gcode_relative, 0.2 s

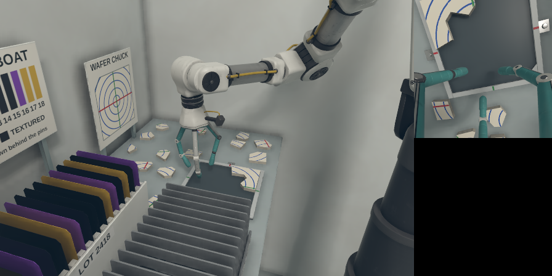R 303 -425 846, -9 0 -100, 96 28 -9, 65, tips 0 -39 199, 34 19 199, -34 20 199. Base. Camera 458 304 1337, -21 -86 -47, -97 23 1

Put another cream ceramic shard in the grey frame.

G91 G1 X39.4 Y-21.1 Z-0.1 A0.1 B-1.5 C4.5 S66.0
